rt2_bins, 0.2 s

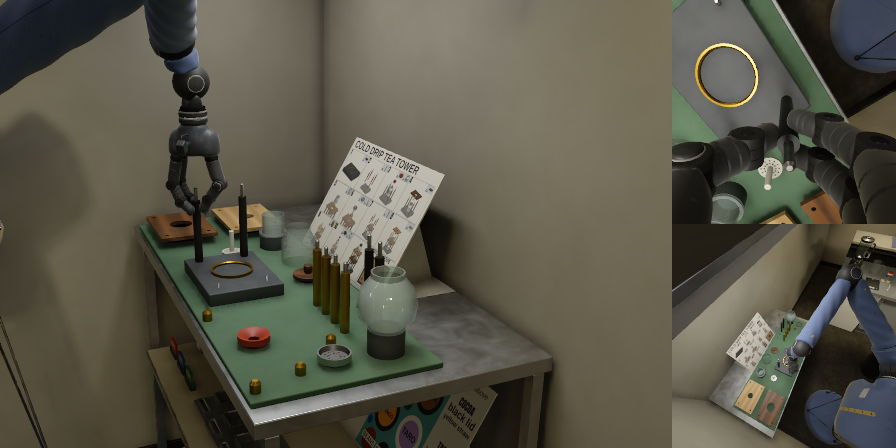R 590 11 175, 0 0 -100, -88 47 0, 2, tips 0 -14 176, 15 12 178, -15 9 176. Base. Camera 482 -1605 643, 24 92 -31, 97 -25 1

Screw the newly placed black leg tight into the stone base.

0 127 127 128 128 128 54 255 128 128 128 128 128 128 128 128 128 128 128 128
